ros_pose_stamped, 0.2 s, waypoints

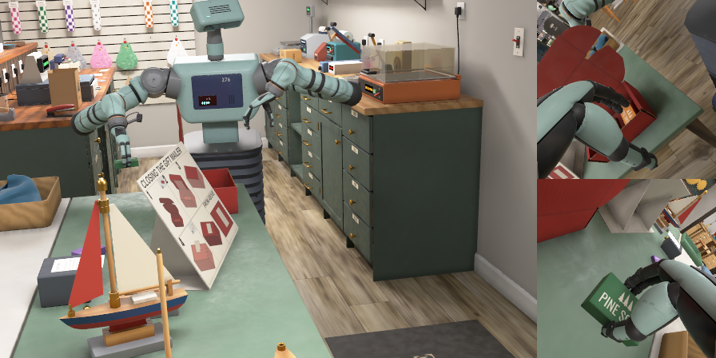R 489 -302 145, 0 1 -100, 98 21 1, 44, tips 12 9 104, 18 65 105, 4 66 105. L 381 141 223, 0 0 -100, -12 99 0, 70, tips 13 2 105, 18 -80 106, 4 -80 105. Base. Camera 2699 59 664, -96 4 -26, 6 100 -4
right_pose: {position: {x: 0.4889, y: -0.3020, z: 0.1448}, orientation: {x: -0.628, y: -0.778, z: -0.004, w: 0.001}}
right_gripper: {position: 0.0442}
right_thumb: {thumb_x: 0.0123, thumb_y: 0.0088, thumb_z: 0.1045}
right_index: {index_x: 0.0180, index_y: 0.0654, index_z: 0.1053}
right_middle: {middle_x: 0.0038, middle_y: 0.0658, middle_z: 0.1055}
left_pose: {position: {x: 0.3810, y: 0.1408, z: 0.2229}, orientation: {x: -0.061, y: 0.998, z: 0.001, w: 0.001}}
left_gripper: {position: 0.0696}
left_thumb: {thumb_x: 0.0125, thumb_y: 0.0020, thumb_z: 0.1047}
left_index: {index_x: 0.0177, index_y: -0.0801, index_z: 0.1056}
left_middle: {middle_x: 0.0035, middle_y: -0.0804, middle_z: 0.1054}
base: {forward: 0.0000, left: 0.0000, turn_left: 0.000}

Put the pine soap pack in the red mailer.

right_pose: {position: {x: 0.4891, y: -0.3016, z: 0.1451}, orientation: {x: -0.628, y: -0.778, z: -0.004, w: 0.001}}
right_gripper: {position: 0.0293}
right_thumb: {thumb_x: 0.0143, thumb_y: 0.0358, thumb_z: 0.0995}
right_index: {index_x: 0.0171, index_y: 0.0494, index_z: 0.1023}
right_middle: {middle_x: 0.0040, middle_y: 0.0548, middle_z: 0.1025}
left_pose: {position: {x: 0.3815, y: 0.1411, z: 0.2227}, orientation: {x: -0.061, y: 0.998, z: 0.001, w: 0.001}}
left_gripper: {position: 0.0700}
left_thumb: {thumb_x: 0.0124, thumb_y: 0.0022, thumb_z: 0.1047}
left_index: {index_x: 0.0177, index_y: -0.0802, index_z: 0.1056}
left_middle: {middle_x: 0.0031, middle_y: -0.0808, middle_z: 0.1053}
base: {forward: 0.0021, left: 0.0602, turn_left: -0.119}
